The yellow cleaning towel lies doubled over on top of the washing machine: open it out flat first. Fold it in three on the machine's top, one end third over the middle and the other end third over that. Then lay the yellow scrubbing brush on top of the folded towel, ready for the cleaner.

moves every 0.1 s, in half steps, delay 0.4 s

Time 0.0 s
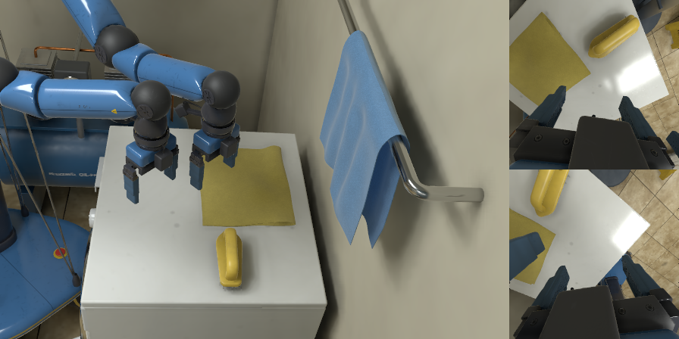C544 R475725463500600500435500424094e397676478 L507725476500600500435500424094e448681528

hold
R488502504501508496500 L506510517500508500500
R473506509503522491500 L520528546500522500500
R461508513504532489500 L525538565500530500500
R458508515504534489500 L528540570500530500500
R458508515506534489500 L528540568500530500500
R459508513507532488492 L527540565500532500500
R460508511506532489500 L526540563500532500500
R457510512505534491485 L527540565500530500500
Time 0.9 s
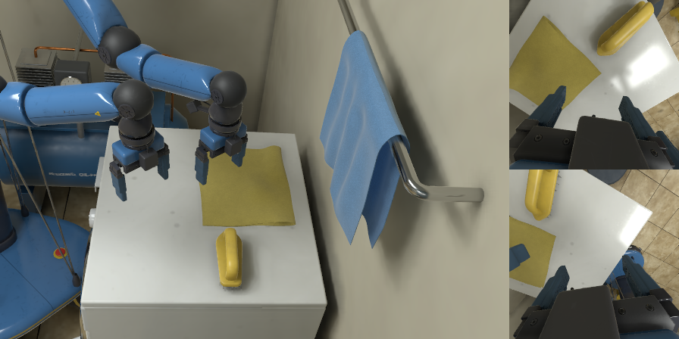C544 R468726465508600502421508439094e388688480 L513733488500600500421500438094e448686535

R455510513505534493500 L528540568501530498500
R454510515506534496485 L528542570501530498500
R454508515506534496500 L530542570500530500500
R452508514506534496500 L530540569500530500500
R465508508505526498500 L521528548501522498500
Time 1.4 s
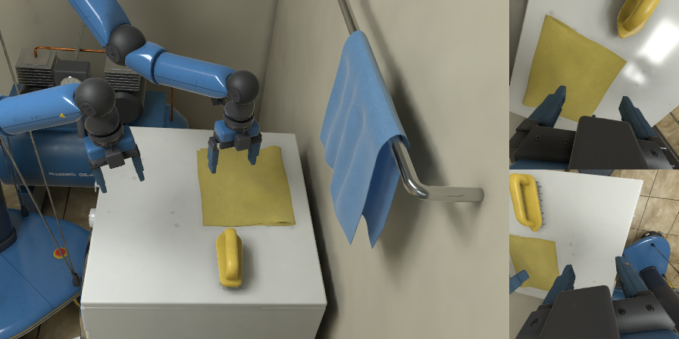C544 R457729468519598503407519468071e373701482 L520744507500600500407500464094e450690544

R486504503 L510512521501510498500
hold
hold
hold
hold
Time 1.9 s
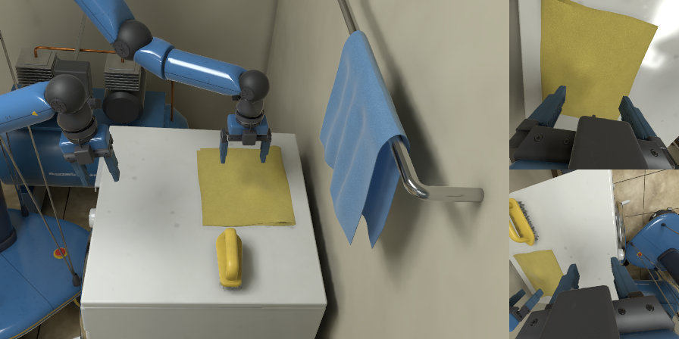C544 R447731472523597502403523493057e362707485 L526753521500600500401500486094e452691551

R497500501 L497500501
R497510501e500510500 L497510501e500510500
R500526500e500526500 L500526500e500526500
R501540498e500538500 L500540500e502538501
R501550498e497542501 L501550498e502540501
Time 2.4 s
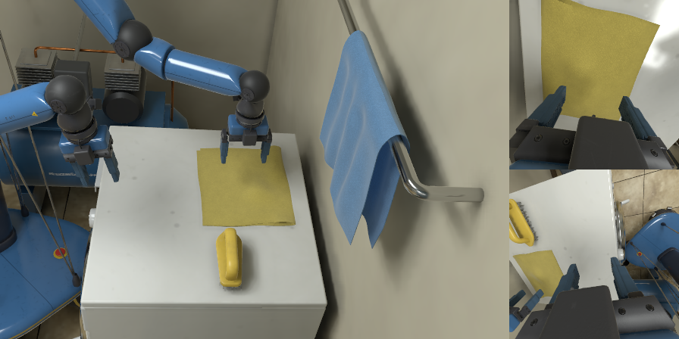C544 R447731471522597502403523493057e363707485 L526753521500600500401500486094e452691551

R500548500e497542501 L500548500e502540501
R499542502e500540500 L500540500e500540500
R499536502e500540500 L499536502e500540500
R500538500e500540500 L500538500e500540500
R500536500e502540501 L500536500e500540500
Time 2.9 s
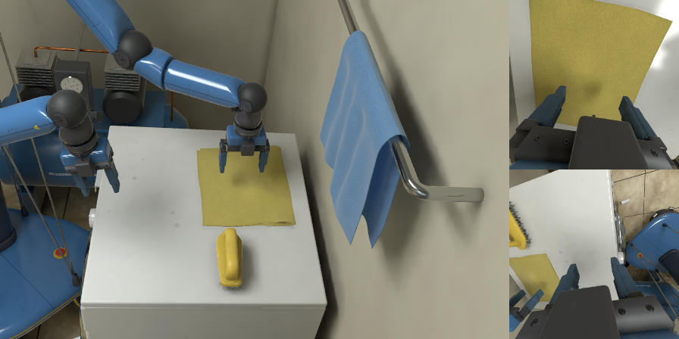C544 R447743471522597502403522493057e362717485 L526765521500600500401500486094e452700551

R500526500e504538500 L500524500e500540500
L500510500
hold
hold
hold
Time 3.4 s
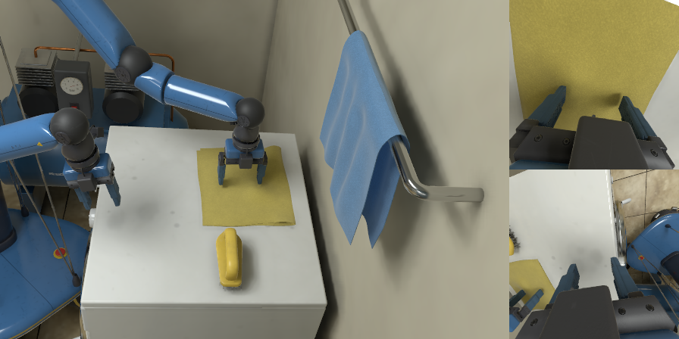C544 R447752471522597502403523493057e362728485 L526774521500600500401500486094e452711551

hold
hold
L500506500
L500510500
L500510500
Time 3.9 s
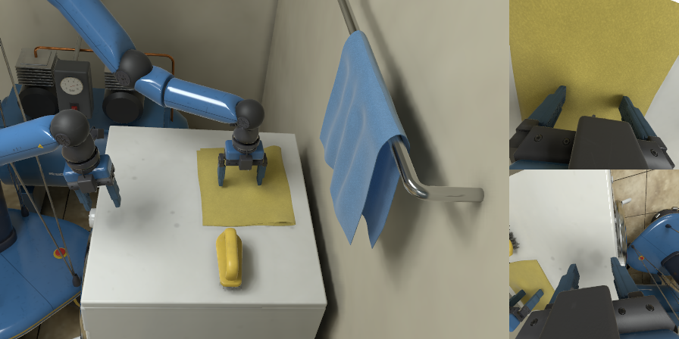C544 R447752471523597502403523493057e363728485 L526774521500600500401500486094e452712551

L498510499
L498510499
L500516500
L500500500
hold
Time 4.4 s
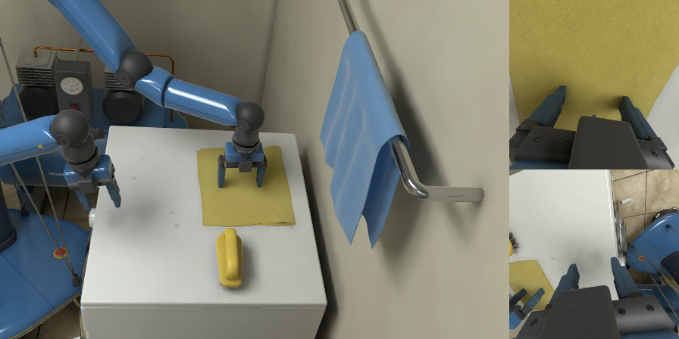C544 R447752471523597502403523493057e363728485 L526776521500600500401500486094e453711551

hold
hold
hold
hold
hold
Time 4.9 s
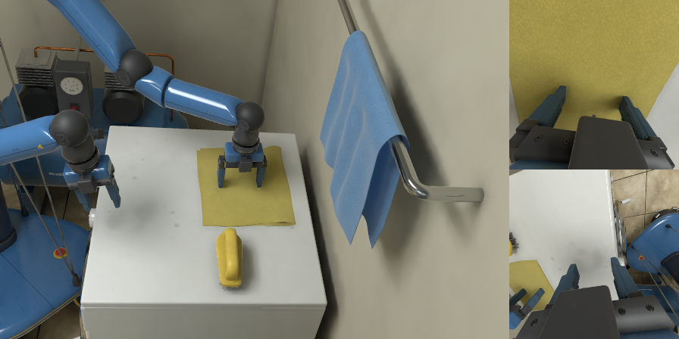C544 R447752471522597502403522493057e363728485 L527776521500600500401500486094e453711551

L500504500
L499506502
L479508499
L445510493500502500500
L419512489
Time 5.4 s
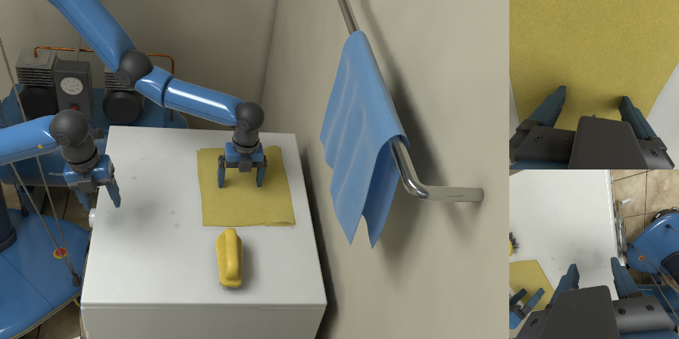C544 R447752471523597502403523493057e363728485 L526776521500600500401500486094e453711551

L408512490500502500500
L406512489500502500500
L409514488500502500500
L409514488500504500500
L408514490
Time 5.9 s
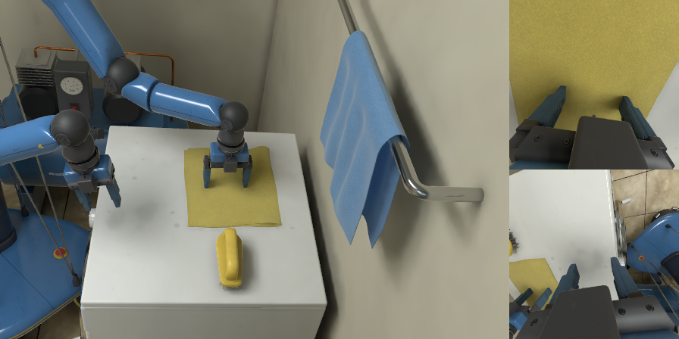C544 R447752471523597502403523493057e363728485 L512776519500600500401500487094e440722553

L426514492
L463514497
hold
hold
R524516515500500506500 L482482508492504493497
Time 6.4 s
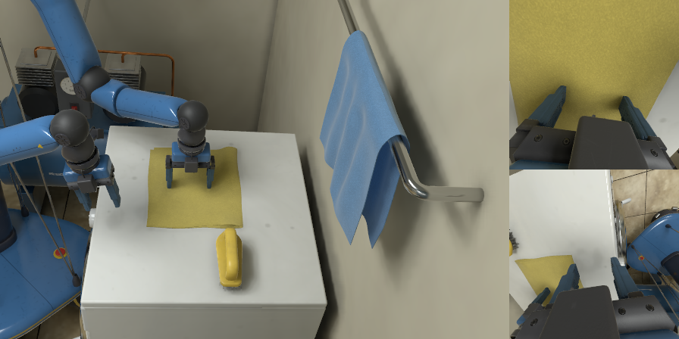C544 R447752471523597502403523493057e363728485 L490776516500600499401500489094e422731557

R544534531498500510503 L465454519484508486490
R550538538498500512500 L454460543483506487488
R548536537500500513505 L445484563488502493478
R550536538500500513500 L442496572489502496500
R550536538498500512506 L442500572489502496486
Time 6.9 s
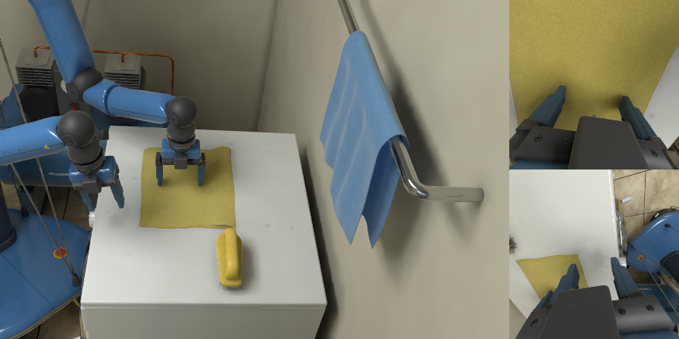C544 R452756474519598502402519493057e367726486 L485771517505600494400504491094e416734561

R551538536498500510500 L442504572491500497500
R546536532498500510500 L446504565491500497500
R527520520500500506500 L466502541
R510504508
L498500499
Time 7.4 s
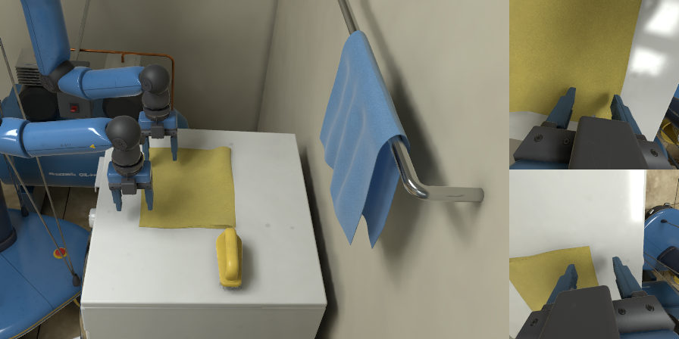C544 R466766485506600500400506492063e383715489 L469769536510598482401509492063e393738575

hold
hold
hold
R510520497499498502500 L511518506499498508500
R518538492500496504500 L519534511498496516500
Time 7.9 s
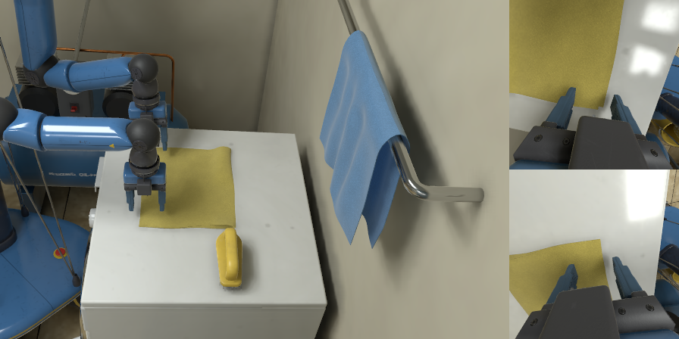C544 R469769487503600500400503492063e387711490 L465769541511597480401509492063e386738577

R514538492500496504500 L518534509498496512500
R506526496 L508526503
R500512500 L500514500
L497514501502500501500
R500508500499500502478 L497514501501500503490
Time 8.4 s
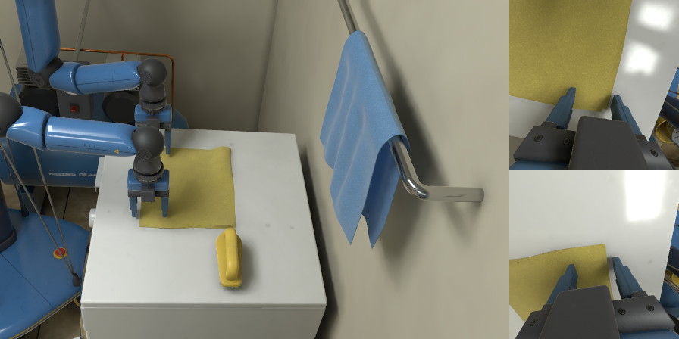C544 R472775486501600500400501490063e392706490 L468775543503598479400501490063e391738575

L500514500501500503490
L498514499500500500490
R497508501 L498514499500500500500
R496508500
L500514500501500503490
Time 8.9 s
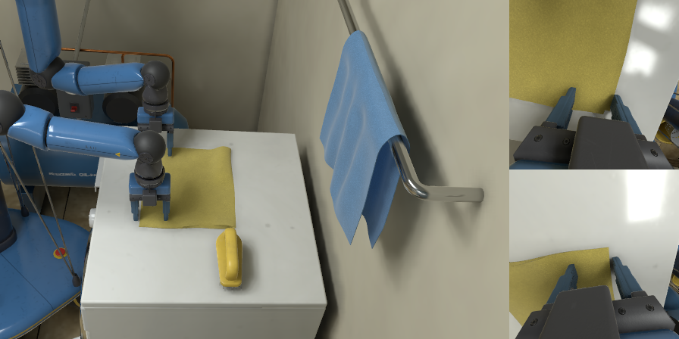C544 R472776486502600500401502490062e392705490 L468775543504598479401501490063e392738575

L500514500499500502490
L500514500500500500490
L497514501502500501494
hold
hold
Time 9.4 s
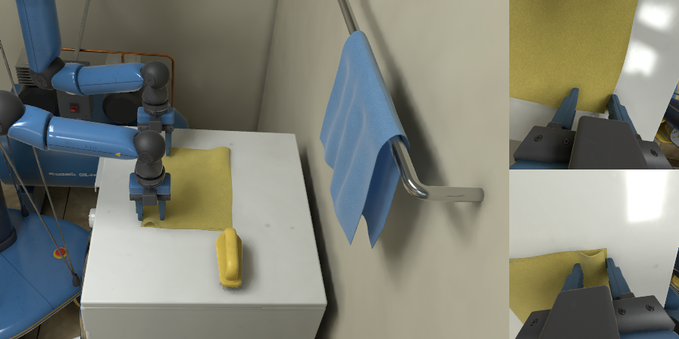C544 R472775486502600500401502490042e392705490 L468775543504598479401502490045e391738575

hold
R498508499500500506500 L498514499500500506500
R498508499499500515500 L498512499498500512500
R498506499498500516500 L498512499499500515500
R497508501498500510490 L498514499501500509490
R497510501500500506490 L496514500500500504490
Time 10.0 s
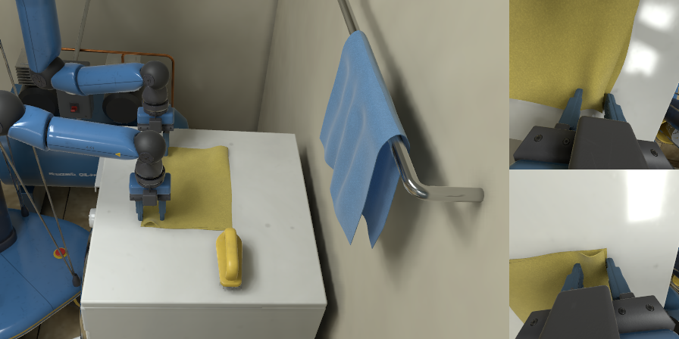C544 R472775486501600500401501490042e393704490 L468775543504598479401501490040e392738575

R496510499500500504490 L496514500499500504490
L498514499
R496510499499500502490 L496514499500500504490
R496510499499500502490 L496514499500500504490
R494508500500500504490 L494514500500500504490
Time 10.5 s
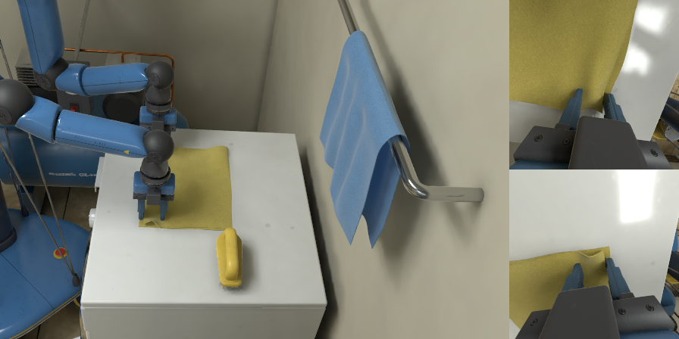C544 R472775486494600500401494490034e399697490 L468775543500598479401498490039e394738575

R494508500500502504490 L494514500500500504490
R496508499499502502494 L496514500500500504493
R496508499499500502494 L496514499500500504494
hold
hold
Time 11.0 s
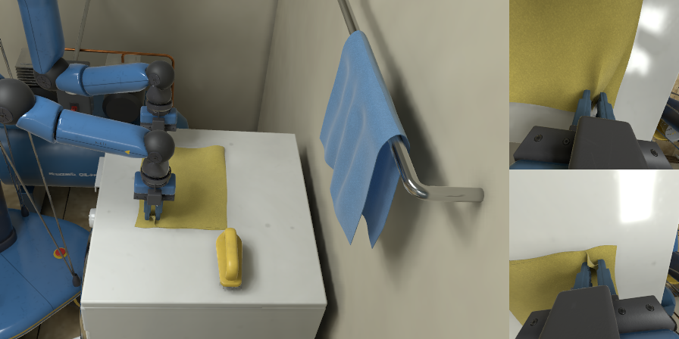C544 R472775486494600500401494490012e399697490 L468775543500598479401497490012e394738575

hold
R498508499
hold
hold
hold
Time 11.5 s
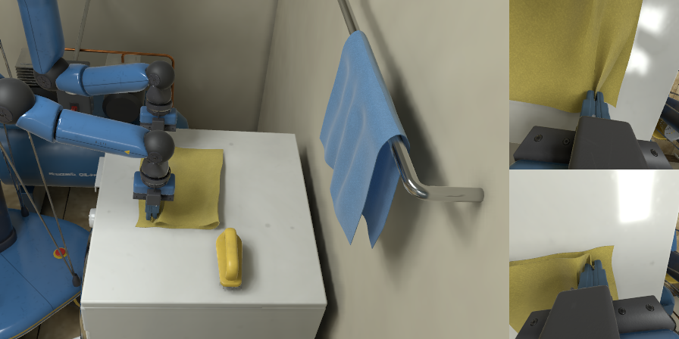C544 R472775486494600499401494490004e399697490 L468775543499598479401497490004e394738574

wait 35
R511490500502500490500 L504496501501500492500
R521470501502500477500 L510476502502500482500
R523456500502500471495 L515462501503500475495
R521452501502500471500 L512456502503500474500
R512468502502500482500 L506470502502500482500
R504488501
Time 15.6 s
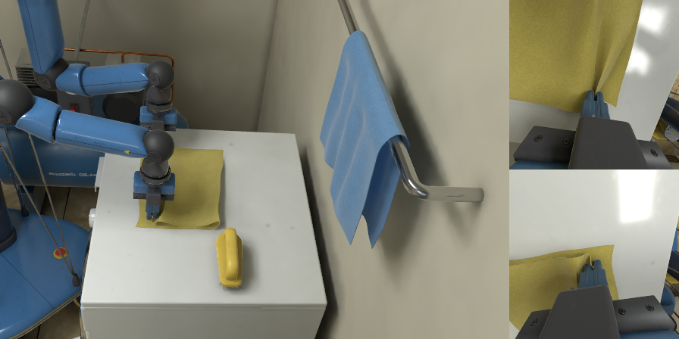C544 R475772486502600500401502490003e394704490 L469773543505598479401503490003e392738575

hold
hold
hold
hold
hold
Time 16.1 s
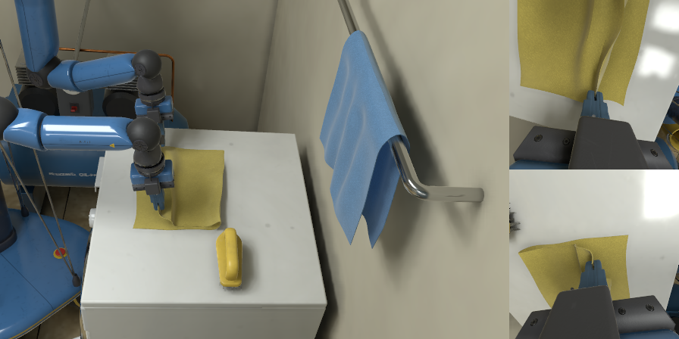C544 R477766487515599502402515490002e389710489 L471766543518596481402516490002e389738576

hold
hold
R516462502500502483500 L517462500502502484500
R530424505501502468500 L533424502503502469500
R532410505503502463500 L536408500503502463500
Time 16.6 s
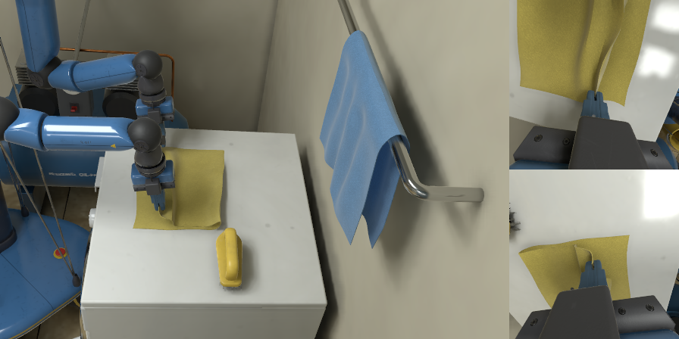C544 R477766487515599502402515490002e389710489 L471767543518597481402516490002e389738576

R532410505503502463500 L536408500504502461500
R537410505503502463500 L542408503503502463500
R543408505504502465500 L546408502502502467500
R549408505502502471500 L552408504502500471500
R556404505501500473500 L556406504503500474500
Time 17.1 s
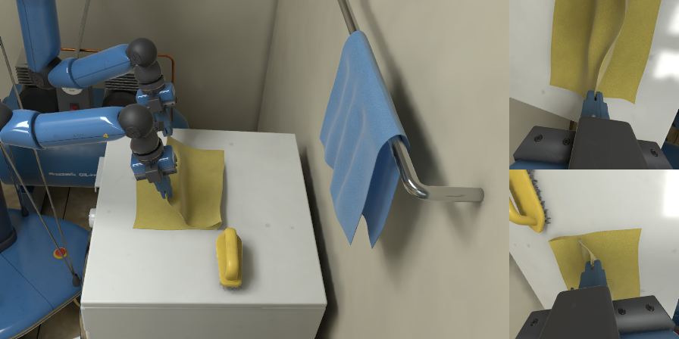C544 R483750487537593503407537492002e384714490 L478751543538591482408537492002e390738576

R560404505503500475500 L558404504503500475500
R560406505503500475500 L559406507501500475500
R562406506501500475500 L561406508501498473500
R562408506501500473500 L562406506503498474500
R564408504503500474500 L564408504503500475500
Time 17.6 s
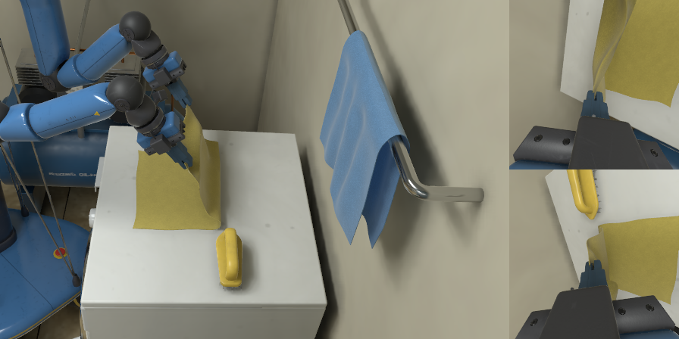C544 R498722489563577505423564494002e388710490 L493722544564575484423564494002e404737571

R566410505503500475500 L566410507501500475500
R568410506501500473500 L567410508501500473500
R568410506502500471500 L568410506503500469500
R566410505502500471500 L568410506503500469500
R567410503501502468500 L568410506503498469500
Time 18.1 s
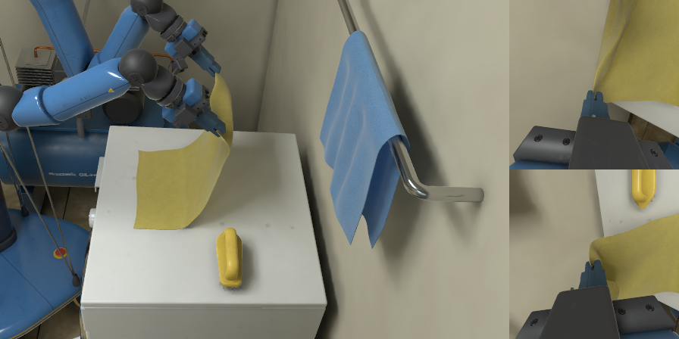C544 R516696491580560507440580496002e398698490 L511697546580559485440580495002e425732566

R569410504501502468500 L568410506503498469500
R568410506502500471500 L568410506500500470500
R568410506502500471500 L567410508500500470500
R564418506502500471500 L561418508502500471500
R537448503501500481500 L537448503501500481500
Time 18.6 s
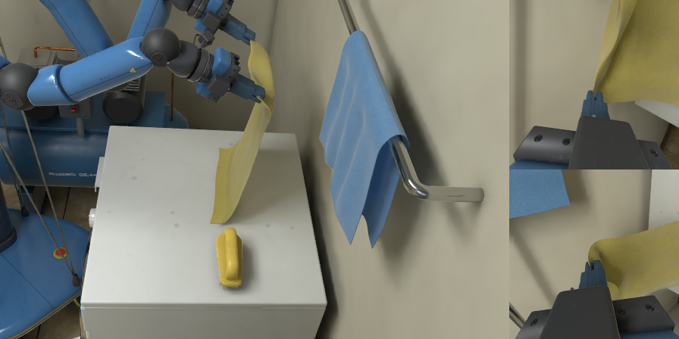C544 R533674492592538507462592497002e407682490 L528675547592538486462592497002e441723563

R511482500 L511480500501500492500
hold
hold
hold
hold
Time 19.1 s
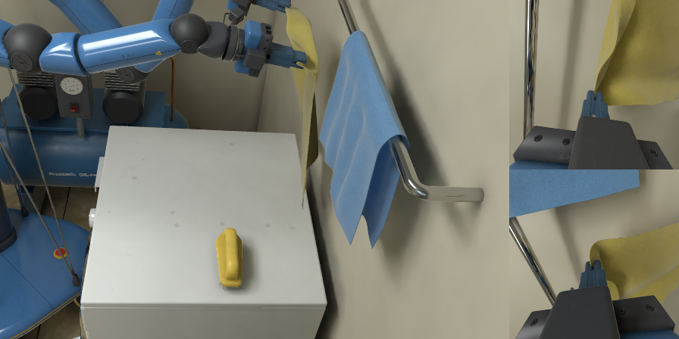C544 R548655493598518507482598499002e412663491 L543656549598517486482598498002e450717564

hold
hold
R498498499
hold
hold
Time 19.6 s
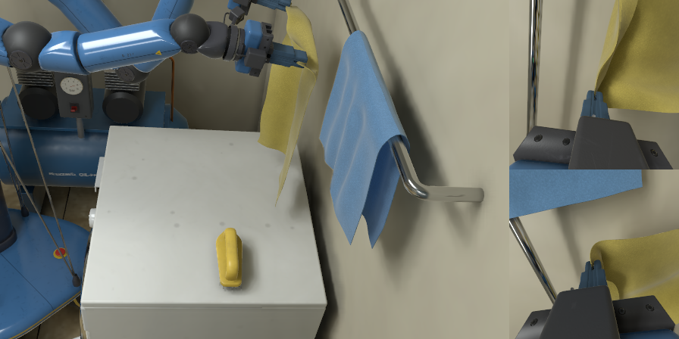C544 R548655493598518507482598499002e412663491 L543656549598517486483598499002e450717563

R473522499499500508500 L471522498498500510500
R446546497499500521500 L444546496497500520500
R428558493499500527500 L429556495497500525500
R420560492498500529500 L421562494499500527500
R419572494497500531500 L419572494500500530500
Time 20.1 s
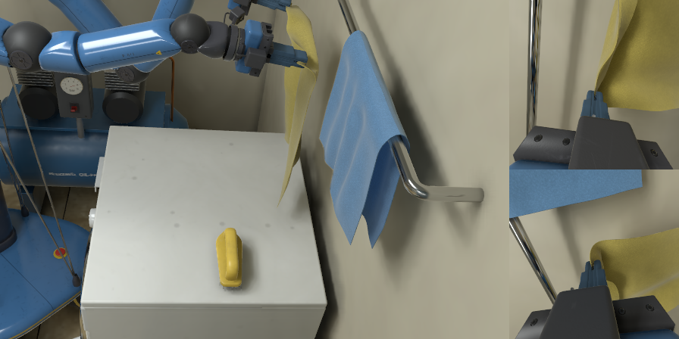C544 R547655493598519507481598498002e412667491 L542656549597518486482598499002e449718563

R426582494496500533500 L427580495499498532500
R434588495497500531500 L437584496500494534500
R438590494498500529500 L443584498503490533500
R436590494499500527500 L444584501507486526500
R433588492499500525500 L439582499508488518500
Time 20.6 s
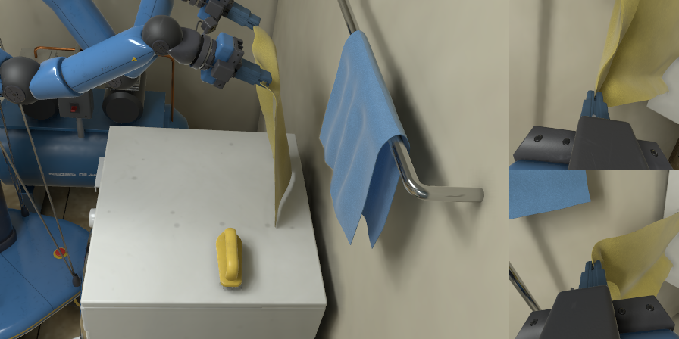C544 R525675491588546507454589496002e404688490 L520676547589543486456590496002e439725563

R430586493498502523500 L432582499507488515500
R429584495498502523500 L430582500507490515500
R429584495498500523500 L430584500508490518500
R430584493498500523500 L432584499508490520500
R430582493497500520500 L430582498509490522500
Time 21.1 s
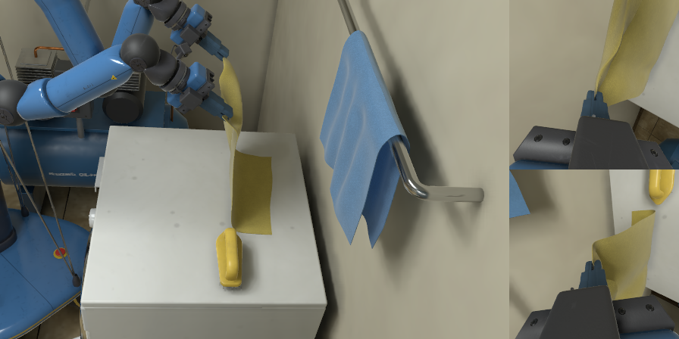C544 R510697490576564506436577495002e395702490 L506697546579561496439579495002e422732563

R426580492497500520500 L426580498509492522500
R424580491499500521500 L426578498505494521500
R424578493499500521500 L425578496503496520500
R424576493497500520500 L423578495499500521500
R422576493496502522500 L421578494494502523500
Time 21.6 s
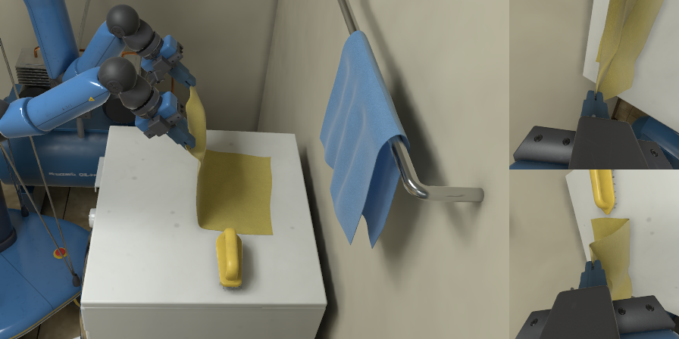C544 R490720489563577505423563494002e383715490 L486720546567574509427568494002e401737570

R420576492497502525500 L420576492490504526500
R418574491497500525500 L418574491488506527500
R418570491497500525500 L419572489485506524500
R415570492497500525500 L419570489485506518500
R413568494497500526500 L417566489484506513500
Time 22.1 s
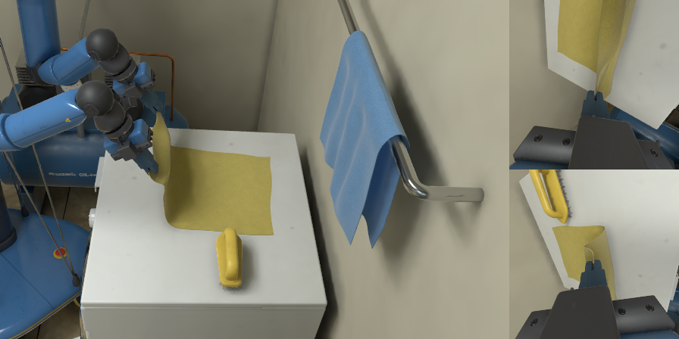C544 R469741487547588504412547494002e369725490 L465741545551585508415552493002e383737583

R411564493498500529500 L413564487483506513500
R409560492498500529500 L410562488484506513500
R409558492498500529500 L409560488488504515500
R426546494498500523500 L426546492495502513500
R463524497 L463524495
